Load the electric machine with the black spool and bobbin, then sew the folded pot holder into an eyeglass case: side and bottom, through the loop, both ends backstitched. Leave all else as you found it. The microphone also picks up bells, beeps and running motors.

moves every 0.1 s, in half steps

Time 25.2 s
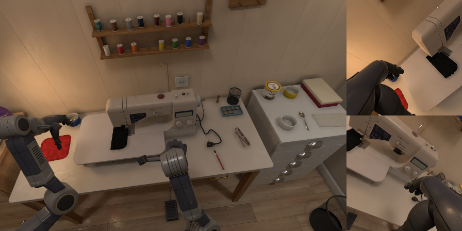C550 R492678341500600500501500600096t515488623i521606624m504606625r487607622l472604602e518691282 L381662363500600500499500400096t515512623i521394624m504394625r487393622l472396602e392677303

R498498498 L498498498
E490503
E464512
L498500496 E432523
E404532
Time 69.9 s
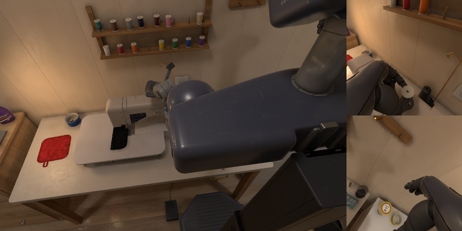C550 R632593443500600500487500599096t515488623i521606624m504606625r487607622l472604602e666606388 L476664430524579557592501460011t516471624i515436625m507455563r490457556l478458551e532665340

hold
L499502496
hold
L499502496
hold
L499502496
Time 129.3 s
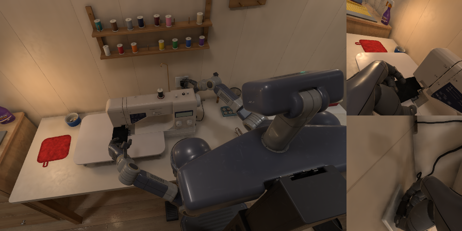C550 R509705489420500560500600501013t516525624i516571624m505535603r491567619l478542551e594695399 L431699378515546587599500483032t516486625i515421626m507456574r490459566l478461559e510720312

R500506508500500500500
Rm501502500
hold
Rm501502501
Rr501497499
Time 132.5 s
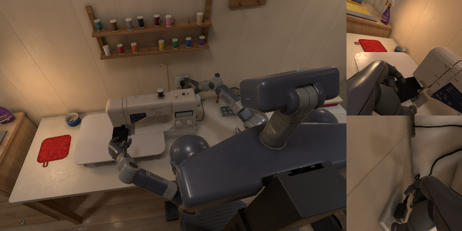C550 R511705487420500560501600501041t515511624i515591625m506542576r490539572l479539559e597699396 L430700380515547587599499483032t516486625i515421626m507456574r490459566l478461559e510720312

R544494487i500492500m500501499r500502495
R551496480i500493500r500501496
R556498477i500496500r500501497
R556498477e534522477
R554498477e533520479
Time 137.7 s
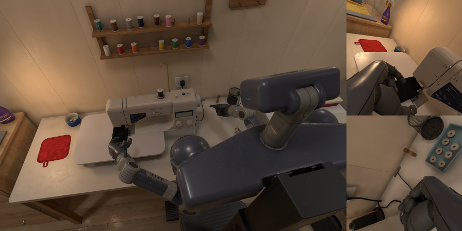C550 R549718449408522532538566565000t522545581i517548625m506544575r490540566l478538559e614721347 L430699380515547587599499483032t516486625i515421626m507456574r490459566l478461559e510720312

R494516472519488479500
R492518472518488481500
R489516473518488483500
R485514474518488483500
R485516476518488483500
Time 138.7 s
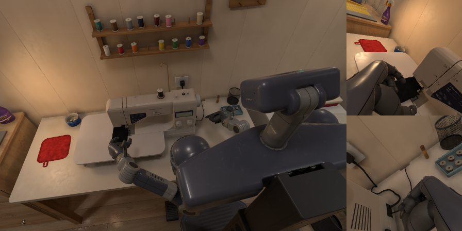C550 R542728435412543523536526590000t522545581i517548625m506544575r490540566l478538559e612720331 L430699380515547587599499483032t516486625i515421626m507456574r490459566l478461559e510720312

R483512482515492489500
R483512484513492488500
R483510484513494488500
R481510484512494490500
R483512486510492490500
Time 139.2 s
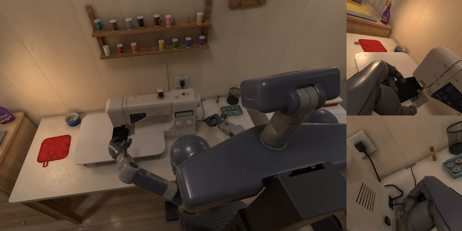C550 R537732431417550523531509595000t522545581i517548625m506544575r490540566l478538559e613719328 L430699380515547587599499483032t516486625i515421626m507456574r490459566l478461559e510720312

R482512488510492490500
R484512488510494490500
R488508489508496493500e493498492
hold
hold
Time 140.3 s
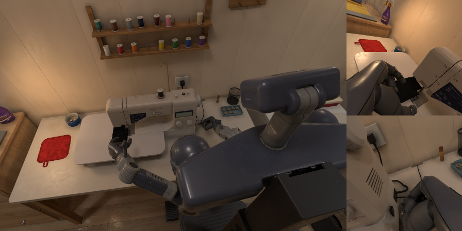C550 R531736429419554522526500596000t522545581i517548625m506544575r490540566l478538559e612719329 L430699380515547587599499483032t516486625i515421626m507456574r490459566l478461559e510720312

R491502502
R492502500
R492502500
R494502501
R494500499
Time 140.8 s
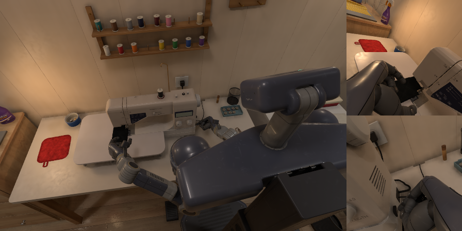C550 R529737429419554522527500596000t522545581i517548625m506544575r490540566l478538559e613720332 L430699380515547587599499483032t516486625i515421626m507456574r490459566l478461559e510720312

R495498497
R497498497
R497500497
R495500497
R493498496
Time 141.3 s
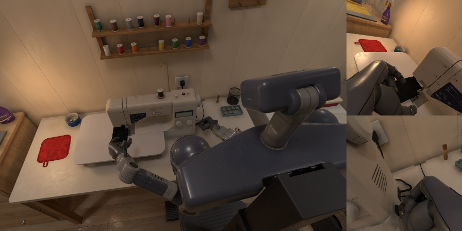C550 R528737429419554522527500596000t522545581i517548625m506544575r490540566l478538559e613720333 L430699380515547587599499483032t516486625i515421626m507456574r490459566l478461559e510720312

R491498496
R500500498500500500500
R502502498
hold
hold
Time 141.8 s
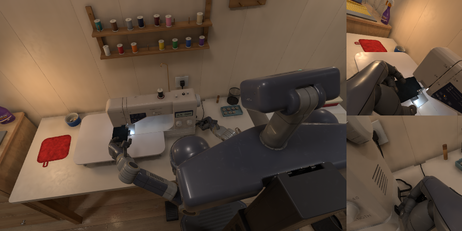C550 R528737429419555523527500596000t522545581i517548624m506544575r490540566l478538559e613720333 L430700380515547587599499483032t516486625i515421626m507456574r490459566l478461559e510720312

hold
hold
R503498497 L500500500
R511496496 L497506505499494504500
R523494497 L493510513498488508500e544502618
R531494499 L493512521496484509500e552488638
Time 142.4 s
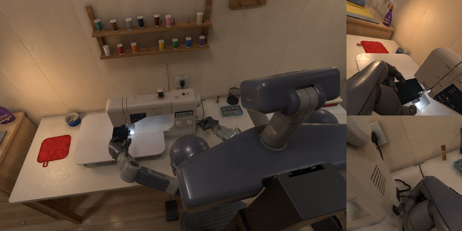C550 R529737429419555522527500596000t522545581i517548624m506544575r490540566l478538559e612720330 L429701381512547587599501486032t516486625i515421626m507456574r490459566l478461559e515721324

R533492499 L495518525494482509500
R534488495 L490524527496480511500
R534484493 L488526528495478513500
R536480493 L487528532493476515500
R538476494 L486532536493474515500
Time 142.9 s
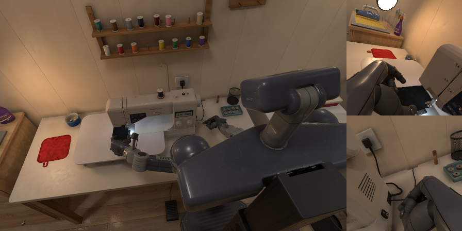C550 R539733428419555523527500596000t522545581i517548624m506544575r490540566l478538559e612718323 L424708389487552584599513507032t516486625i515421626m507456574r490459566l478461559e530713348

R537474490500498500500 L486532538493474515500
R534472487 L486530538493474515500
R532470486 L487526534495476515500
R529470488 L485526530495476513500
R525472487 L488524526496478511500
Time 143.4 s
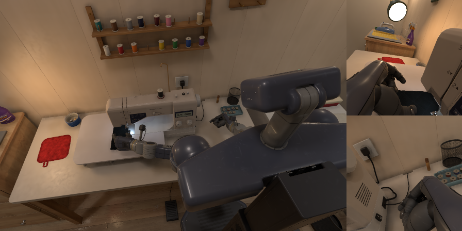C550 R548725425419555522526500597000t522545581i517548624m506544575r490540566l478538559e612716318 L419717399462554575592527528032t516486625i515420626m507456574r490459566l478461559e540704357

R521474486 L491520525496482511500
R517476487 L491518521496484511500
R515478489 L493516515498486508500
R508486493 L496508507499492504500
R503496497 L500500502500496502500
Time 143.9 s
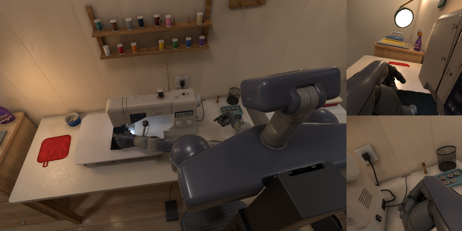C550 R553720423419555522526500597000t522545581i517548624m506544575r490540566l478538559e613715315 L417721404448552567585535539032t516486625i515421626m507456574r490459566l478461559e541700362

hold
hold
hold
Lt515493500i500491499m499500505r500501501
Lt540473493i503468494m498490532r500500517l501502505
Lt551451478i506453485m497447551r496474548l497493529
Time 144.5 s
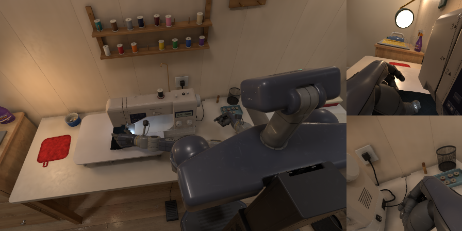C550 R553720423419555522526500597000t522545581i517548624m506544575r490540566l478538559e613715314 L416721404447552567585536539030t535477625i516407625m506456586r490461571l479462561e541699363

Lt535436462i508456479m498403527r493421545l487457544
Lt500434454i508471480m500405492r493403513l478424523
Lt490448463i506485486m501445476r497426482l485427495
Lt489483489i503495496m501489492r500477488l495468489
Lt500503504i498506507m500508506r500497498l500492493
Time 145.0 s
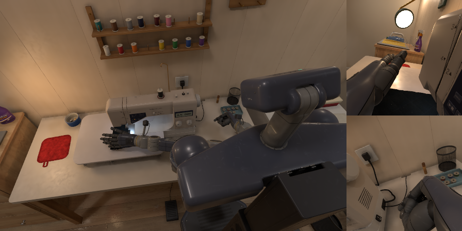C550 R553720423419555522526500597000t522545581i517548624m506544575r490540566l478538559e613715315 L416721404447552567585536539029t561399575i526360600m504350605r483361604l459385593e541699363

Lt497515510i491538525m499543520r501526515l500505503
Lt486527512i491569527m500586502r504568511l507539511
Lt474538506i495578513m502589464r506590475l516571492
Lt464542493i500553500m503555454r505565449l516565465
Lt469542492i501523497r503526457l518529458
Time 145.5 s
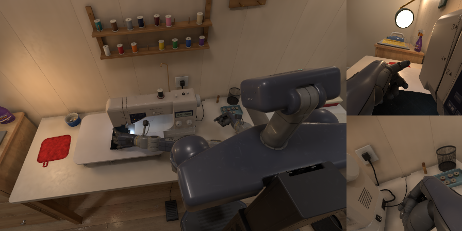C550 R553720423419555522526500597000t522545581i517548624m506544575r490540566l478538559e613715315 L416721404447552567585535539000t552413590i516434628m505450596r488450600l464449594e541699363

Lt471542491i501509498l505505477
Lt472541490m500501494r501501494l501500494
L501498496t473540491i501508498m500500495r500499496l501500498
L508490490505502497500t472541490i501507499m500501498
L518482481510506494500t485542485i501506499m500500499
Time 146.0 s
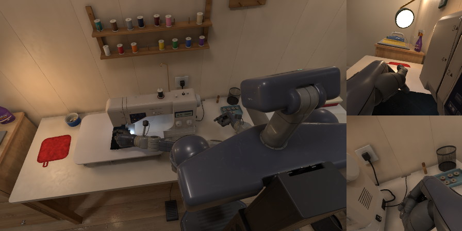C550 R553720423419555522526500597000t522545581i517548624m506544575r490540566l478538559e613715315 L417720403448552568585534539000t535423586i516446626m506457575r490460566l478461560e542699362

L525476481512506492500t487531495i501504499m500500499l500500499
L527474481512506492500i500501500
L532474484514508491500i499496501
L536472487516508491500t492510499i499495502
L541472490517508489500t492509498
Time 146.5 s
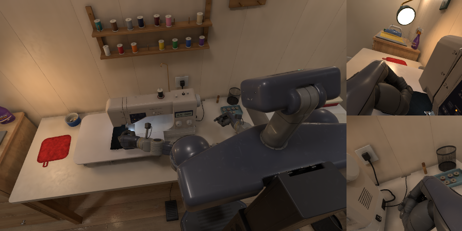C550 R553720423419555522526500597000t522545581i517548624m506544575r490540566l478538559e613715315 L426713399457546577590523537000t530446583i519460621m506457574r490459566l478461559e548698357

L546476494517508489500t492510499
L549478502517508489500i499497501
L549480511514508491500
L545484518512508492500
L542488523512506492500
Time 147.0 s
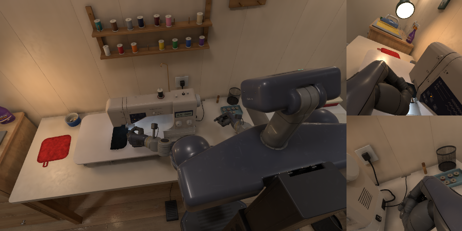C550 R553720423419555522526500597000t522545581i517548624m506544575r490540566l478538559e613715315 L438708401466539586594510533000t530447583i519462621m506457574r490459566l478461559e557693353

L538490525512506492500i499494503
L536490524511506494500
L532492523510504494500
L526494522507504495500t492505497
L514496513t492507498i499495502
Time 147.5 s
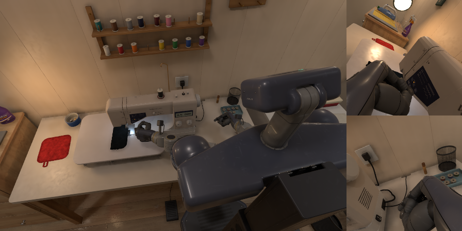C550 R553720423419555522526500597000t522545581i517548624m506544575r490540566l478538559e613715315 L448705409473531591596501529000t530448583i519461621m506457574r490459566l478461559e563688351

L503498503
L500500498
hold
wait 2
L500500500t492504497
Lt492507498
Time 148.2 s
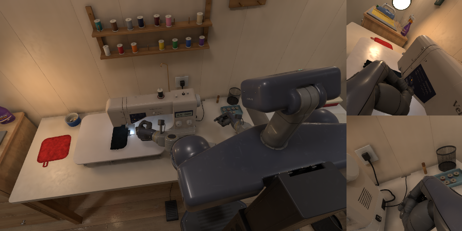C550 R553720423419555522526500597000t522545581i517548624m506544575r490540566l478538559e613715315 L449705410473531591596501528000t530448583i519461621m506457574r490459566l478461559e563688350

hold
hold
Lt496504499i498489504m500500501
Lt505493505i496461508m499501515r500501506l500500502
Lt518478505i498428500m498471545r499494531l499500514
Lt525466500i503412480m498418543r495454552l491477541
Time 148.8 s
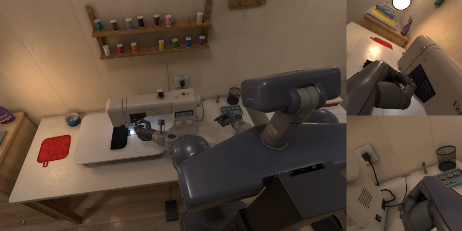C550 R553720423419555522526500597000t522545581i517548624m506544575r490540566l478538559e613715315 L449705410473531591596501528000t543434590i515406627m505443611r488459589l478462570e563688350

Lt520460489i510436469m499399512r494402527l483435536
Lt508469484i510466475m500427484r496411501l480421509
Lt500483488i506488488m501471483r495450482l489443485
Lt499495495i503497497m500495495r498488491l498479485
Lt497503505i502505505m500520512r499507505l501497497
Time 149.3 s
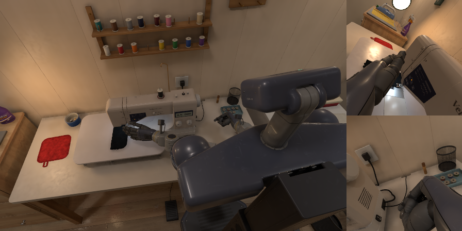C550 R553720423419555522526500597000t522545581i517548624m506544575r490540566l478538559e613715315 L449705410473531591596501528028t558398575i526358599m504353608r483361604l459381589e563688350

Lt494512514i503513512m500576514r503554517l504523513
Lt486518517i502522517m501601475r506594490l512565509
Lt480519513i502520514m501575441r506584450l517578474
Lt482510506i500515508r503542444l512552452
Lt491505502i500511505l507514462
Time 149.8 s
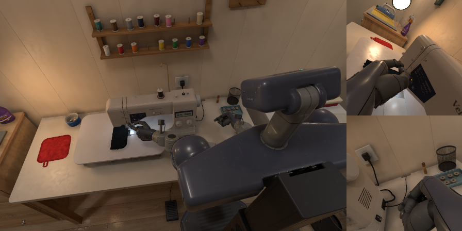C550 R553720423419555522526500597000t522545581i517548624m506544575r490540566l478538559e613715315 L449705410473531591596501528000t534419595i529385619m505460567r490464567l476464563e563688350

Lt497502500m500500494l503499485
Lt499503500r500499494l502499495
L506500499
L520504502500500498500r500500498
L532506505r500499499
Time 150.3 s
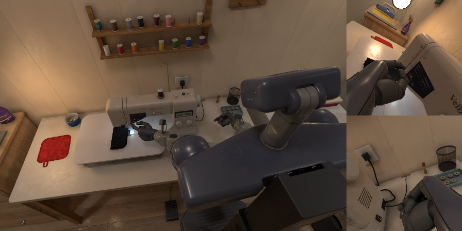C550 R553720423419555522526500597000t522545581i517548624m506544575r490540566l478538559e613715315 L451706410473531591596500528000t533422594i529390621m505460564r490463559l478462554e565687349

L539510508
L539512508502498500500
L533508507
L523504505500500498500
hold
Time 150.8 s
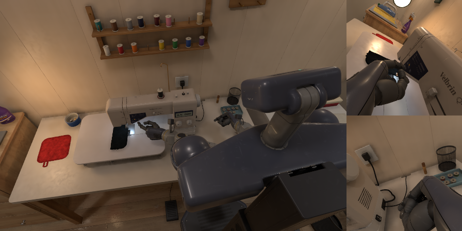C550 R553720423419555522526500597000t522545581i517548624m506544575r490540566l478538559e613715315 L460708413473531591596499529000t533422595i529390621m505460564r490462559l478462554e570684342

hold
hold
L499500496500508500500
L497500495502516502500
L497498495502518502500
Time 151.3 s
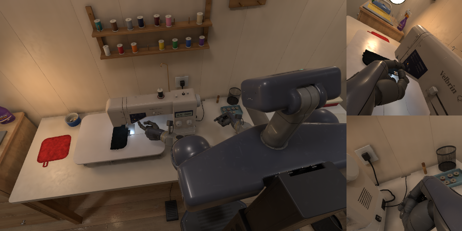C550 R553720423419555522526500597000t522545581i517548624m506544575r490540566l478538559e613715315 L460708413479530593598500522000t533422595i529390621m505460564r490462559l478462554e568688340

L497498495500518500500
L497500495500520500500
L497500495500518500500
L498498498500510500500
hold
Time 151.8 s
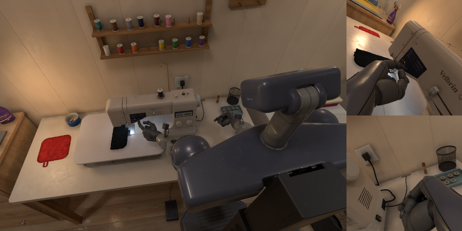C550 R553720423419555522526500597000t522545581i517548624m506544575r490540566l478538559e613715315 L460708412492530595600500508000t533422595i529390621m505460564r490462559l478462554e562696336

hold
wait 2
L498500500
L500500502
L499500504
L499498504
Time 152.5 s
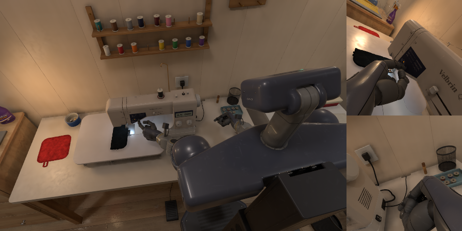C550 R553720423419555522526500597000t522545581i517548624m506544575r490540566l478538559e613715315 L460708413492530595600500508000t533422595i529390621m505460564r490462559l478462554e562696336

L500498502
L500500502
L502500502
L501498504
Li499501500
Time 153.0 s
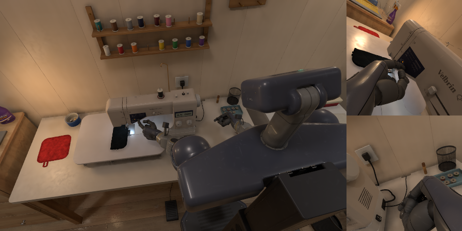C550 R553720422419555522526500597000t522545581i517548624m506544575r490540566l478538559e613715315 L460708414492530595600500509000t533422595i528389621m505460564r490462559l478462554e562696337

L500500498
hold
Li500501501
Li500502501
Li500501501
Li501501501
L500500498
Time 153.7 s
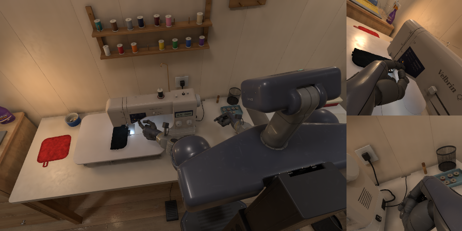C550 R553720423419555522526500597000t522545581i517548624m506544575r490540566l478538559e613715315 L460708414492530595600500509000t533422595i529390622m505460564r490462559l478462554e562696337

L502500492
L501498484i500499500
L502498480i500501500
L502498480i500500499
hold
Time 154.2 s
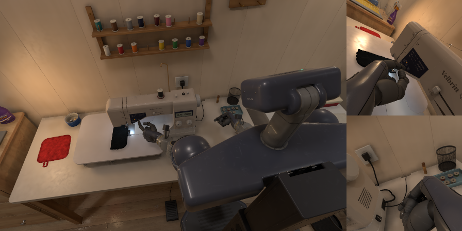C550 R553720423419555522526500597000t522545581i517548624m506544575r490540566l478538559e613715315 L461708410492530595600500508000t533422595i529391622m505460564r490462559l478462554e563696334

hold
L498500498
hold
L499498496500502502500
L496498491497506503500
L492496488492510507500
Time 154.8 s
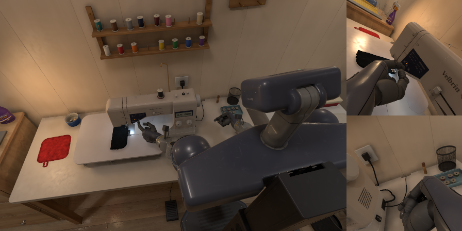C550 R553720423419555522526500597000t522545581i517548624m506544575r490540566l478538559e613715315 L460708409494531595600501506000t533422595i529390621m505460564r490462559l478462554e561698333

L487496485490512508500
L483496482488514510500
L482494480485516511500
L482492480485518513500e458534497
L482492478485520513500e456532507
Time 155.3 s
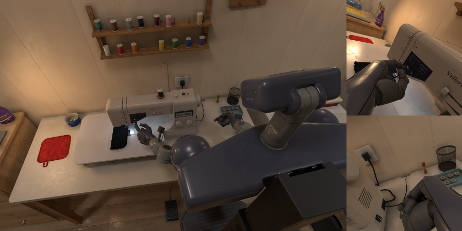C550 R553720423419555522526500597000t522545581i517548624m506544575r490540566l478538559e613715315 L456707405503543590599511491000t533422595i529390621m505460564r490462559l478462554e552706331

L482494478485520513500e455528511
L482494480485518511500e455524511
L483494482488516510500e457522509
L487494485490514510500e460520504
L490494488492512509500e465518499
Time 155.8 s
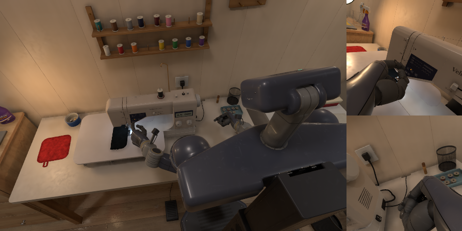C550 R553720423419555522526500597000t522545581i517548624m506544575r490540566l478538559e613715315 L452706400512555582594519473000t533422595i529390621m505460564r490462559l478462554e540713333

Le480510500
hold
L500498498500500500500
hold
hold
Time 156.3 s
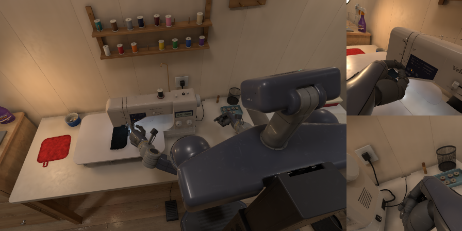C550 R553720423419555522526500597000t522545581i517548624m506544575r490540566l478538559e613715315 L451706399514557581593520470000t533422595i529390621m505460564r490462559l478462554e537714333

Lt500507508i498501501m500501504r500501501
L500500498t497527523i496502502m500499523r500505511l500502504
Lt490561531i494503503m500474552r499491545l501502527
Lt487575520i494504502m499441553r496453561l498480550
Lt486559505m499444533r498429545l491442545
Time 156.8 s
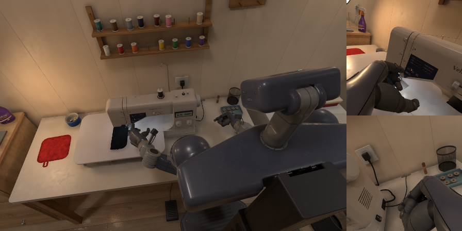C550 R553720423419555522526500597000t522545581i517548624m506544575r490540566l478538559e613715315 L451706399514557581593520470067t522490627i522394624m505421624r488438618l477455598e537714333

Lt491534496m499465508r499441515l493434518
Lt495515497m500482500r500475500l498460498
Lm500490499r500491498l501486495
Ll501494497
Lt500495501i500508501m500504499r500502499l500499500
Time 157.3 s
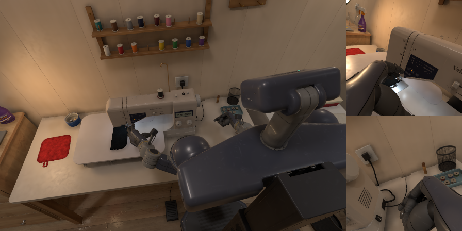C550 R553720423419555522526500597000t522545581i517548624m506544575r490540566l478538559e613715315 L451706399514557581593520470096t515512623i521395624m504394625r487394621l473398604e537714333

L497498495497504503500t500487501i500517501m500512500r500512500l500507503
L493496492492510507500t500484501i500515501m500513500r500512500l500508504e472510496
L491498492490512506500t500487500i500513500m500513500r500512500l500511504e464512494
L489498494492510509500t500488500i500513500m500512500r500512500l500512502e460514487
L489500494492512509500t500487500i500512500m500512500r500512500l500512501e454518476
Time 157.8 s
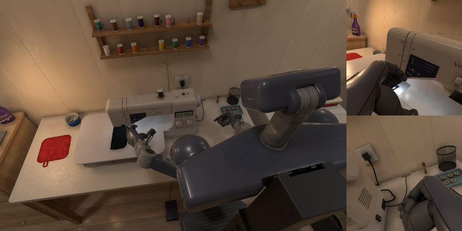C550 R553720423419555522526500597000t522545581i517548624m506544575r490540566l478538559e613715315 L449706398517564575589523460059t515491624i521420625m504415625r488414622l473416610e530717331

L489498494490512508500t500488500i500505500m500512500r500512500l500510500e446518468
L487498493488514510500t500496500i500504500m500505500r500505500l500503500e441514461
L487498493488514510500t500498500m500505500r500505500l500502500e436510455
L485498493490514510500t500501500i500501500m499500500r500504500e431508452
L485498495489516512500t500493499i500504500m500502500e425504449
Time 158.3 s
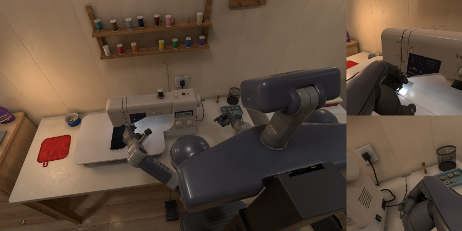C550 R553720423419555522526500597000t522545581i517548624m506544575r490540566l478538559e613715315 L445706396520573565580526446044t515483624i521425625m504424625r488424622l473423609e513721319

L482498496487518512500t500498500i500501500m500502500e419496448
L480498496485518511500t500491499i500505499m500503500
L478500495485518513500t500501500i500499500m500501500
L478502495485520513500i500498500
L478502497485520513500
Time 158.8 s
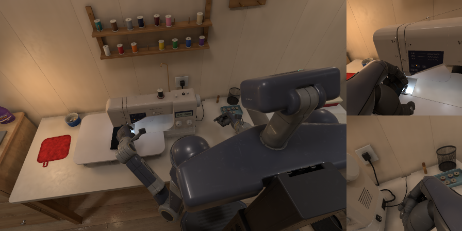C550 R552720423419555522526500597000t522545581i517548624m506544575r490540566l478538559e613715315 L440707394522583551567525430038t515479624i521427625m504426625r488425622l473423609e491717306

L476502499484520515500
L473502500484520515500
L473502500485520513500
L474502498485520513500
L473504500484518515500
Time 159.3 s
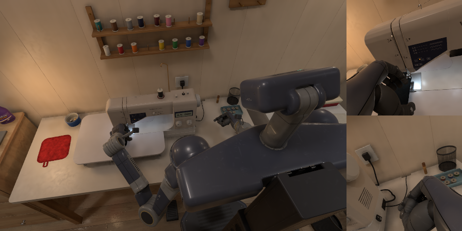C550 R552720423419555522526500597000t522545581i517548624m506544575r490540566l478538559e613715315 L431709394518593531547520414040t515480624i521426625m504426625r488425622l473423609e472708301

L475504501485518513500e456472505
L477502503487518514500
L477504503487516514500
L479508502487516512500
L479514502488516510500
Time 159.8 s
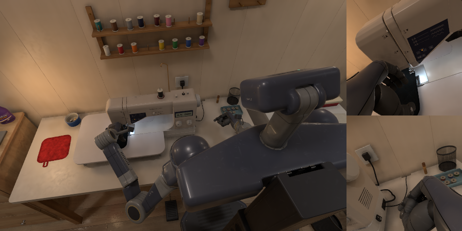C550 R552720423419555522526500597000t522545581i517548624m506544575r490540566l478538559e613714315 L424711394511598516530512405040t515480624i521426625m504426625r488425622l473423609e461700302

L479518504490514510500
L480520506490514510500
L482522506490514510500
L483522504490512510500
L483522504492510509500
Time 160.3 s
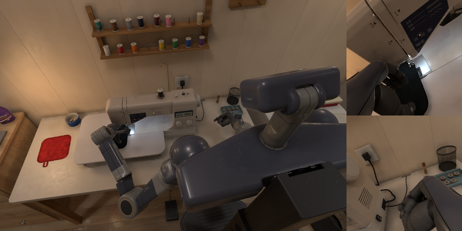C550 R552720423419555522526500597000t522545581i517548624m506544575r490540566l478538559e613714315 L418718395504600504517504402040t515480624i521426625m504426625r488425622l473423609e455695305

L483520504492510509500
L485518505492510507500
L491510502
L498502500500502502500
hold
